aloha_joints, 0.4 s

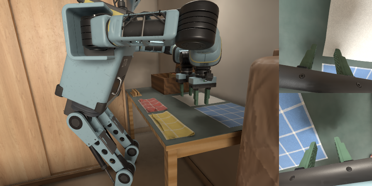R joints 112 26 -104 100 -95 75 -29, 474 -92 844, 0 0 -100, -97 -25 1, 41. L joints 110 25 -103 107 81 -77 8, 436 73 842, 0 0 -100, 97 25 0, 41. Torso joints 423. Base. Camera 270 -787 1073, -12 96 -24, 99 11 -6
[1.917, 0.438, -1.791, 1.866, 1.414, -1.348, 0.132, 0.37, 1.956, 0.448, -1.823, 1.745, -1.661, 1.315, -0.511, 0.37, 0.423, 0.000, 0.000, 0.000]

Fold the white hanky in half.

[1.905, 0.607, -1.787, 1.872, 1.410, -1.332, 0.074, 0.37, 1.917, 0.193, -1.786, 1.415, -1.622, 1.333, -0.681, 0.37, 0.423, 0.000, 0.000, 0.000]
